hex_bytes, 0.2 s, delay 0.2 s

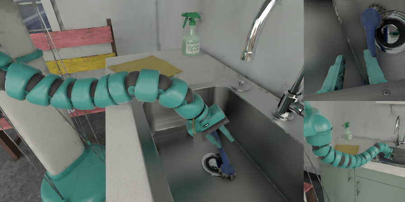R 206 409 347, 65 75 -10, -76 65 -3, 33. Camera 510, -3 57 82, 100 5 0

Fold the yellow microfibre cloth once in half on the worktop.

8147467288008007FFB41
